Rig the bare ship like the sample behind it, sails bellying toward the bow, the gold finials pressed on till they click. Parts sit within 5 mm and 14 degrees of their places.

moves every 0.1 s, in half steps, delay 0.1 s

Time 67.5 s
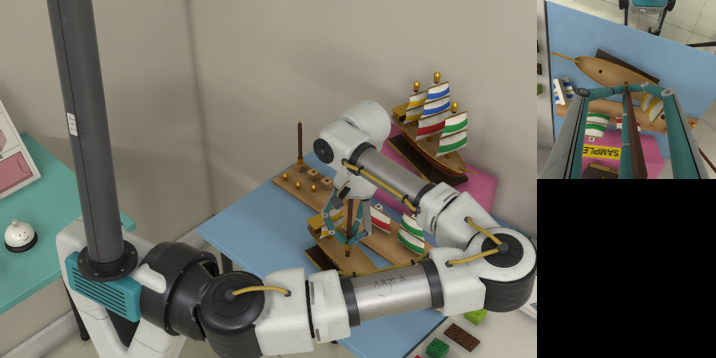C541 R529777519497600503453496588006t500492699i509505700m491504699e573708438

R497506499
hold
R497500499
hold
hold
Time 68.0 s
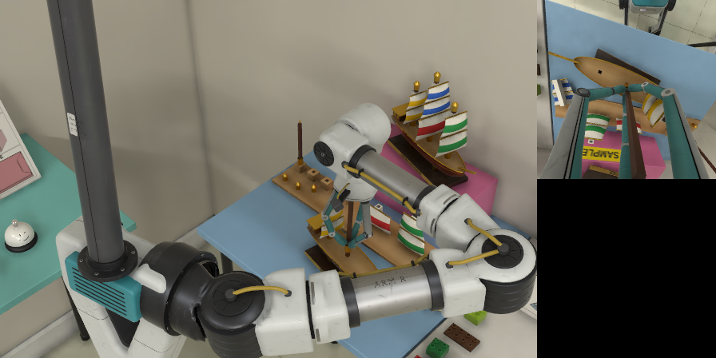C541 R529779519497600503453496588006t500492699i509505700m491504699e573709438

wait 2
R496502500e500498496
R496506500e500500496
Re500502496
R498502501
hold
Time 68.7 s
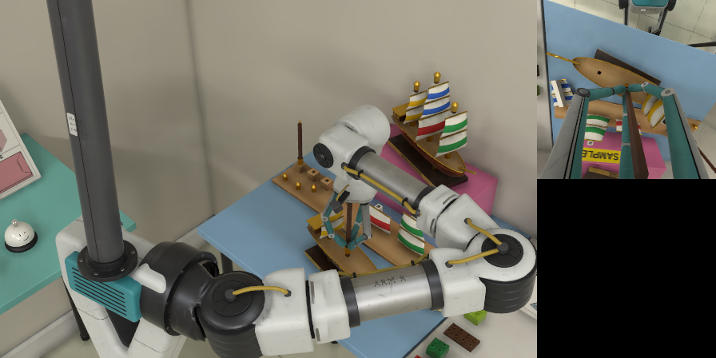C541 R529780519497600503453496588005t500492699i509505700m491504699e573709438

hold
R497498499
hold
hold
R497510499
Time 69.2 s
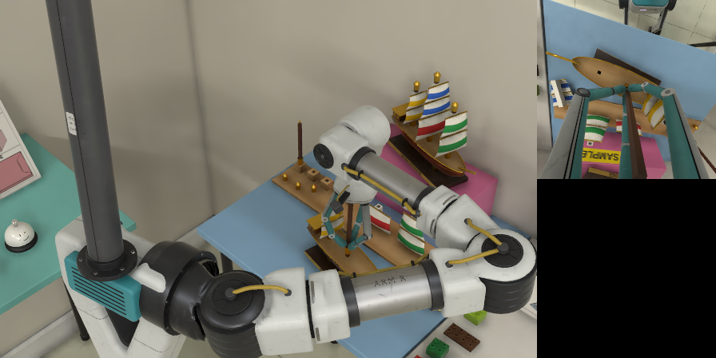C541 R529780519497600503453496588005t500492699i509505700m491504699e573709438

R497520499
R497518499t500499500i500500499m501500500
R497508499t500495500i502502500m498502500
Rt500493500i504503500m496503500
Rm496503500
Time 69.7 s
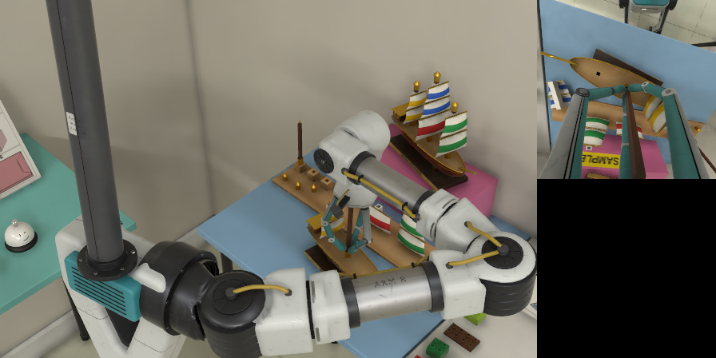C541 R529783519497600503453496588008t500491699i510505699m491505699e573710438

hold
hold
hold
hold
hold
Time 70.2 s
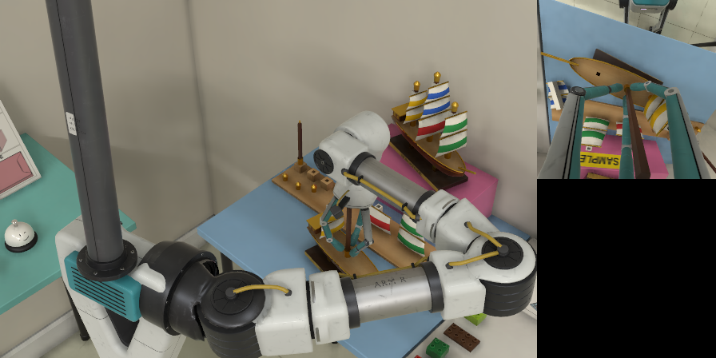C541 R529783519497600503453496588017t500485699i513507700m487508699e573710438

hold
R497478499
R496454500
R496416502
R496388500e493450499
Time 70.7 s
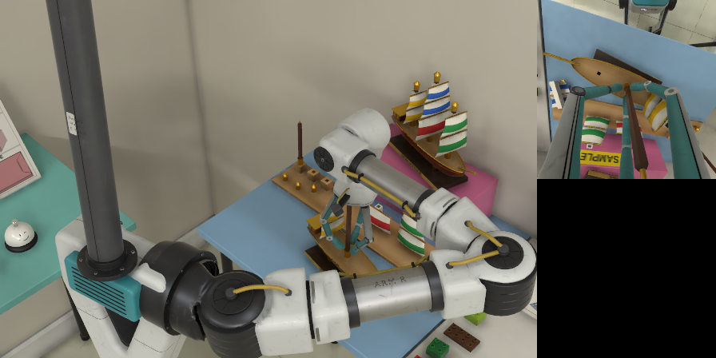C541 R529780519497600503453496588017t500485699i513507700m487508699e573709438

R496368502
R496364502500498500500t500497500i502501500m498501500
R502376510499492498500t500492500i507504500m493504500
R509402522499484498500t500492500i507504500m493504500
R524462546500470496500e491486541
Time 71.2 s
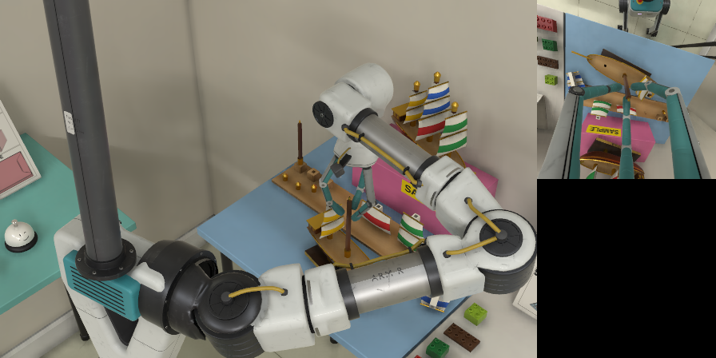C541 R529755520498600503452496588023t500482700i515509700m485509700e571698439

R534524570500456494500e495512550
R543570586501448491500e497534560
R545588592501444491500e496542562
R547592591502442490500
R546592589502442490500
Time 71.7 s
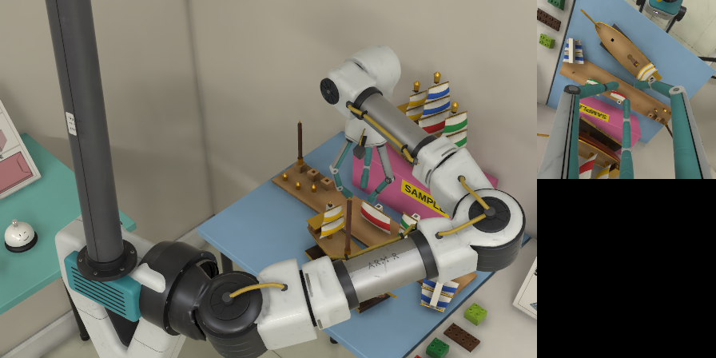C541 R538759534500600502428499570034t500477700i520512700m480512700e569700450

R545594585501444491500
R540594581501448491500
R530582561501460493500
R518566538502474495500
R507540517503486497500
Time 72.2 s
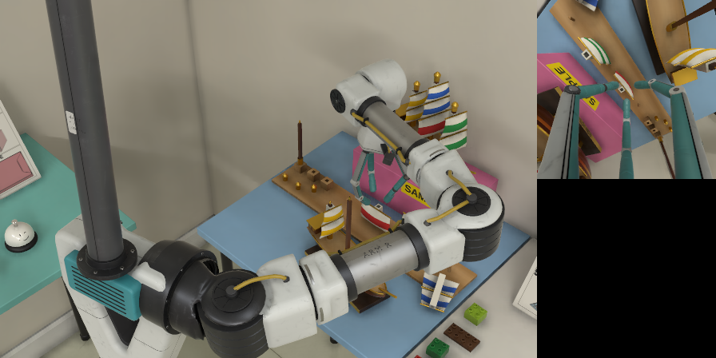C541 R548778552504600503407503537034t500477700i520512700m480512700e566710464

R500518506
hold
hold
hold
R497516499500500500500e501506502
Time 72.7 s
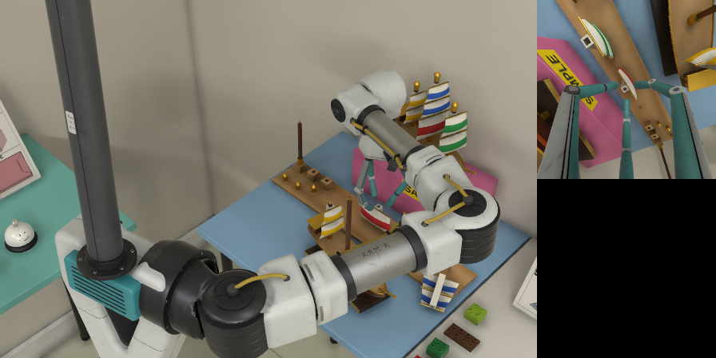C541 R549783555505600504405504531034t500477700i520512700m480512700e566712465

R498534501e501512502
R500544500
R501538502
R500524500
R497512499500498500500
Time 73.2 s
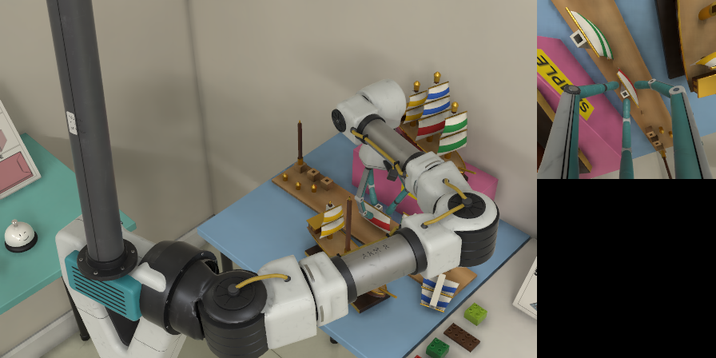C541 R550790555505600504405504531034t500477700i520512700m480512700e566715465

hold
Rt500503500i497499500m502498500
Rt500508500i492496500m507496500
Rt500512500i490494500m510494500
Rt500504499i494496498m506497498
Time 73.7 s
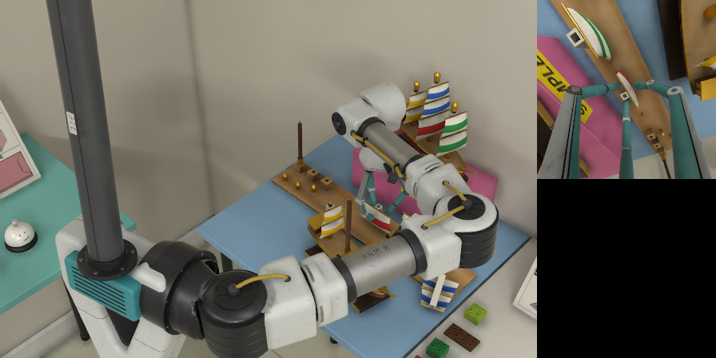C541 R550792555505600504405503530023t500482700i515509700m484509700e566715465

Rt500501500i499499500m501499500
Rt500503499i497499499m503498499
Rt500507498i492496498m508496498
Rt500505499i494497498m506497498
R498494501
